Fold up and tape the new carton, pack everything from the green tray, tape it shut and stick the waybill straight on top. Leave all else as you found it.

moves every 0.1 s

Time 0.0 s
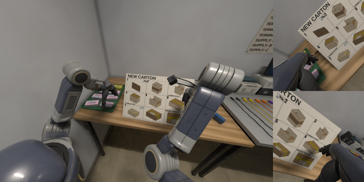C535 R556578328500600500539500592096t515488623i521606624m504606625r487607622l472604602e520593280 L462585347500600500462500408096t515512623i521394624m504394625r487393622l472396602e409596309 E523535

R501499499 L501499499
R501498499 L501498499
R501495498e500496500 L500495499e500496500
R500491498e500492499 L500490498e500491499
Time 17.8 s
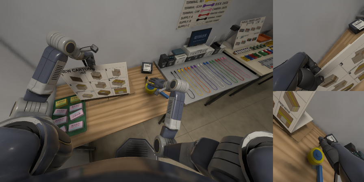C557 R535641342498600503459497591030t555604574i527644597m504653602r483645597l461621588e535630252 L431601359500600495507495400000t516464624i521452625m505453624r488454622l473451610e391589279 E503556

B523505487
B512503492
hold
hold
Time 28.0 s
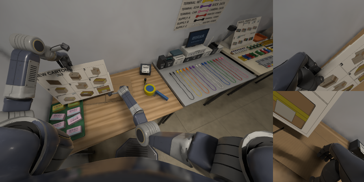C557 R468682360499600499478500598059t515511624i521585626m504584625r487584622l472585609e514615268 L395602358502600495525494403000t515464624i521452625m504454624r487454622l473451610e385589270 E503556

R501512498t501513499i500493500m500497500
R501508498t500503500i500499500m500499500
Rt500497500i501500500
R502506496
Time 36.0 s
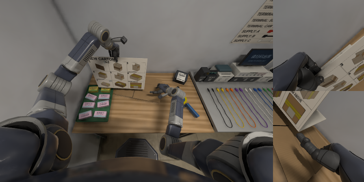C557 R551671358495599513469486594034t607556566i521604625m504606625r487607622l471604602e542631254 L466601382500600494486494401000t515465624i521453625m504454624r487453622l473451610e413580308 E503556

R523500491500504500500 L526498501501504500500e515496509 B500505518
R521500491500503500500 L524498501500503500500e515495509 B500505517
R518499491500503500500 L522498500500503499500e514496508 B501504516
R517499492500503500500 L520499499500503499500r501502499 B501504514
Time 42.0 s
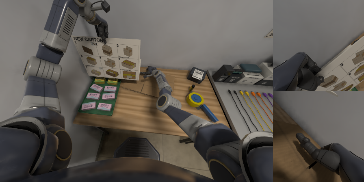C557 R529668411492595532480467592035t607556566i521606624m504606625r487607622l471604602e539605297 L452572388500600494480495402000t515465624i521453625m504454624r488453622l473451610e411563310 E503556

Ri500501499
hold
hold
R500498497i500506498
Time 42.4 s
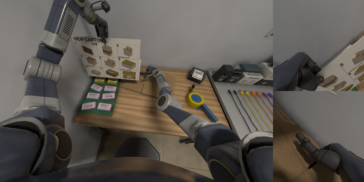C557 R529668411492595532480467592034t607556566i521604625m504606625r487607622l471604602e539605297 L452572388500600494480495402000t515465624i521453625m504454624r488453622l473451610e411563310 E503556

Ri500508497
hold
Ri500499500
hold
R501499496i500496502
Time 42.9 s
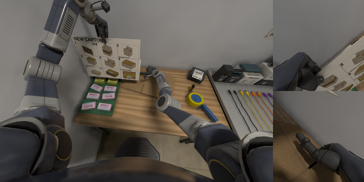C557 R529668411492595532480467592036t607556566i521608623m504606625r487607622l471604602e539605297 L452572388500600494480495402000t515465624i521453625m504454624r488453622l473451610e411563310 E503556

R500499492i500498501
R499500487i500498501
R500500483
R500500478i500496501
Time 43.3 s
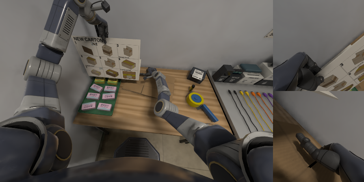C557 R529668407493594532480467592036t607556566i521607624m504606625r487607622l471604602e536610291 L452572388500600494480495402000t515465624i521453625m504454624r488453622l473451610e411563310 E503556

R499500474i500494502
R498500471i500493502
R499500469i501492502
R500500467i501492502
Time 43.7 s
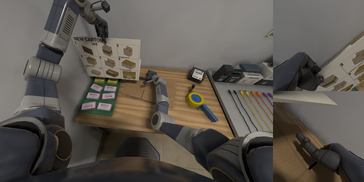C557 R528668395492594532480467592032t607556566i521601626m504606625r487607622l471604602e533620278 L452572388500600494480494402000t515465624i521453625m504454624r488453622l473451610e411563311 E503556

R499500466i500492502e497515469
R499501466i499493502
R499501466i499495501
R499501467i499502499
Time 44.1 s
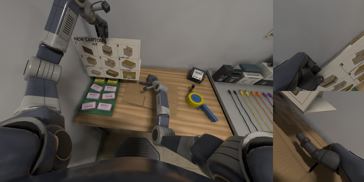C557 R528668381493594533480467592030t607556566i521596627m504606625r487607622l471604602e533627263 L452573388500600494480495402000t515465624i521453625m504454624r488453622l473451610e411563311 E503556

R498501469i499510497
R498501472i499511497
R499500475i500508497
R500499478i502505498
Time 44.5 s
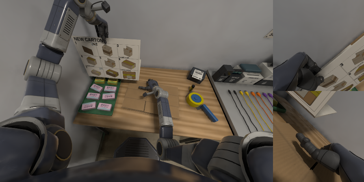C557 R527668368493594532480467592036t607556566i520607624m504606625r487607622l471604602e539631251 L452573388500600494480494402000t515465624i521453625m504454624r488453622l473451610e411563311 E503556

R500500482i503504498
R500498490i504504498
R500494500i503502499
R502486503i501500500 Li497524486r501502499
